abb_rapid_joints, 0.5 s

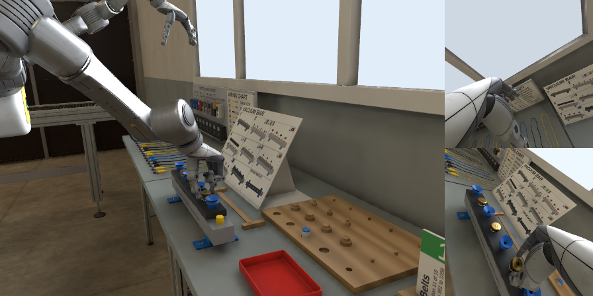R joints 9 104 -47 120 63 -14 27, 475 -525 98, -1 0 -100, 94 33 -1, 21, tips 14 25 134, 16 77 135, 6 47 79, -11 43 71. L joints 111 36 -67 69 -102 90 -124, 674 -29 506, 0 0 -100, -100 0 0, 104, tips 9 10 133, 25 -112 135, 6 -113 135, -11 -113 131. Torso joints 758. Camera 85 -1242 415, 51 82 -24, 84 -54 -5
T_ROB_R: MoveAbsJ [8.7,104.3,-47.4,119.9,62.6,-14.2,26.7], vmax, fine, tool0;
T_ROB_R: g_MoveTo 21.1;
T_ROB_R: Set_thumb [14.3,24.7,134.0];
T_ROB_R: Set_index [16.4,76.9,135.4];
T_ROB_R: Set_middle [6.4,47.2,79.2];
T_ROB_R: Set_ring [-11.0,43.4,71.2];
T_ROB_L: MoveAbsJ [110.8,36.5,-66.6,69.4,-102.3,89.9,-123.8], vmax, fine, tool0;
T_ROB_L: g_MoveTo 103.7;
T_ROB_L: Set_thumb [8.8,9.9,133.1];
T_ROB_L: Set_index [24.9,-112.5,134.8];
T_ROB_L: Set_middle [6.5,-112.6,135.3];
T_ROB_L: Set_ring [-11.4,-113.2,131.3];
Set_torso [758.1];

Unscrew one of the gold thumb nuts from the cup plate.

T_ROB_R: MoveAbsJ [-9.5,93.3,-25.2,126.2,27.0,-48.7,85.1], vmax, fine, tool0;
T_ROB_R: g_MoveTo 21.4;
T_ROB_R: Set_thumb [14.2,24.9,134.0];
T_ROB_R: Set_index [16.2,76.6,135.3];
T_ROB_R: Set_middle [6.2,47.4,79.6];
T_ROB_R: Set_ring [-11.0,43.8,71.0];
T_ROB_L: MoveAbsJ [110.9,36.4,-66.6,69.1,-102.2,90.0,-124.0], vmax, fine, tool0;
Set_torso [755.9];
